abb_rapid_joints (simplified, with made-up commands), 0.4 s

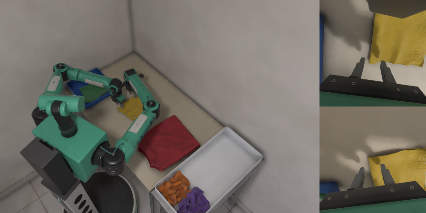R joints 84 -3 -94 56 -94 84 71, 674 100 47, 0 -1 -100, -19 -98 1, 42. L joints 84 36 -94 108 -98 84 -118, 538 121 53, 1 -1 -100, -18 -98 1, 42. Torso joints 601. Base. Camera -299 -758 1543, 52 33 -79, 54 -84 0
T_ROB_R: MoveAbsJ [84.1,-3.2,-93.7,56.3,-93.6,84.1,70.8], v10, fine, tool0;
T_ROB_R: g_MoveTo 41.9;
T_ROB_L: MoveAbsJ [84.1,35.7,-94.4,108.1,-97.5,83.6,-117.6], v10, fine, tool0;
T_ROB_L: g_MoveTo 41.8;
Set_torso [600.5];
Set_base [0.0,0.0,0.0];

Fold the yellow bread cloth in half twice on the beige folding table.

T_ROB_R: MoveAbsJ [82.9,-4.6,-94.6,53.5,-94.0,83.8,69.6], v50, fine, tool0;
T_ROB_L: MoveAbsJ [81.9,35.8,-94.7,106.9,-98.6,80.9,-118.7], v60, fine, tool0;
